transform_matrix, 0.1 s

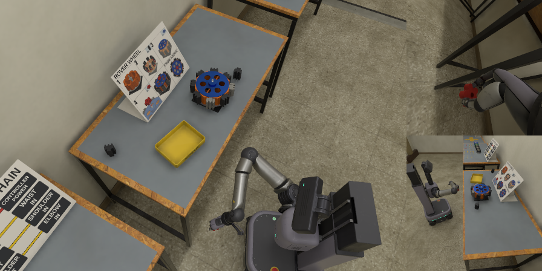R 424 0 497, 4 -12 -99, 93 38 0, 16, tips 12 20 105, 13 60 105, 6 38 53, -9 36 47. Base. Camera 459 376 2104, 5 -49 -87, -99 -11 1
matrix: -0.376 0.925 0.045 0.424 0.918 0.379 -0.117 0.000 -0.125 -0.003 -0.992 0.497; gripper: 0.016; thumb: 0.012 0.020 0.105; index: 0.013 0.060 0.105; middle: 0.006 0.038 0.053; ring: -0.009 0.036 0.047
base: 0.000 0.000 0.000

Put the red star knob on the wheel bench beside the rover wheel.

matrix: -0.376 0.925 0.045 0.425 0.918 0.379 -0.117 -0.001 -0.126 -0.003 -0.992 0.521; gripper: 0.001; thumb: 0.013 0.028 0.103; index: 0.014 0.051 0.104; middle: 0.006 0.037 0.053; ring: -0.009 0.035 0.047
